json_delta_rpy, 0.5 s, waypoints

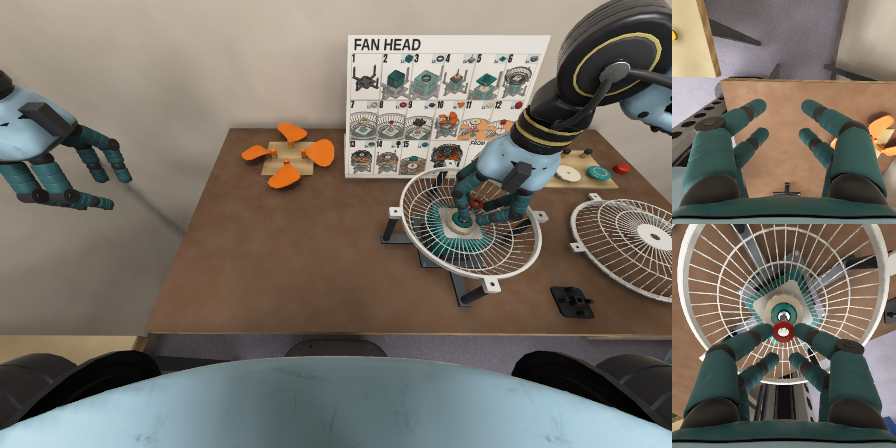R 350 -237 141, -1 0 -100, -50 -87 0, 20, tips 18 -19 131, 19 18 131, -19 13 130, -19 -14 130. L 344 348 196, 0 0 -100, 100 0 0, 36, tips 18 26 131, 19 -26 131, -19 -26 131, -19 26 131. Base. Head 0 57. Camera 122 0 445, 54 0 -84, 0 -100 0

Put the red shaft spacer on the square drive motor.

{"right": {"position": {"x": 0.0, "y": -0.3, "z": -22.5}, "rotation": {"roll": 0.5, "pitch": 0.6, "yaw": -0.5}, "grip": 0.04, "thumb": {"thumb_x": 0.0, "thumb_y": 3.1, "thumb_z": -0.8}, "index": {"index_x": 0.0, "index_y": -4.9, "index_z": -0.8}, "middle": {"middle_x": 0.0, "middle_y": 0.4, "middle_z": 0.1}, "ring": {"ring_x": 0.0, "ring_y": -0.4, "ring_z": 0.1}}, "left": {"position": {"x": 0.0, "y": 0.1, "z": 0.0}, "thumb": {"thumb_x": 0.0, "thumb_y": 0.2, "thumb_z": 0.0}, "index": {"index_x": 0.0, "index_y": -0.1, "index_z": -0.1}, "middle": {"middle_x": 0.0, "middle_y": -0.2, "middle_z": 0.0}, "ring": {"ring_x": 0.0, "ring_y": 0.3, "ring_z": 0.1}}, "base": {"forward": 0.0, "left": 0.1, "turn_left": 0.0}}
